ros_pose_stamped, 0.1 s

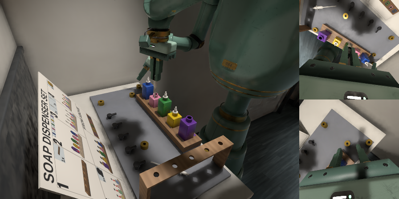R 337 -334 130, 44 -30 -85, -60 -80 -3, 44. L 407 -78 250, 0 1 -100, 34 -94 -1, 8. Base. Camera 687 368 493, -42 -73 -54, -88 48 4
right_pose: {position: {x: 0.3367, y: -0.3343, z: 0.1296}, orientation: {x: 0.910, y: -0.310, z: 0.266, w: 0.076}}
right_gripper: {position: 0.0437}
left_pose: {position: {x: 0.4066, y: -0.0780, z: 0.2499}, orientation: {x: -0.985, y: -0.175, z: 0.000, w: 0.005}}
left_gripper: {position: 0.0085}
base: {forward: 0.0000, left: 0.0000, turn_left: 0.000}

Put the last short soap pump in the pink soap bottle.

right_pose: {position: {x: 0.3500, y: -0.3370, z: 0.1194}, orientation: {x: 0.919, y: -0.336, z: 0.196, w: 0.059}}
left_pose: {position: {x: 0.3865, y: -0.1165, z: 0.2462}, orientation: {x: -0.985, y: -0.174, z: 0.000, w: 0.002}}
left_gripper: {position: 0.0005}
base: {forward: 0.0002, left: 0.0002, turn_left: 0.000}
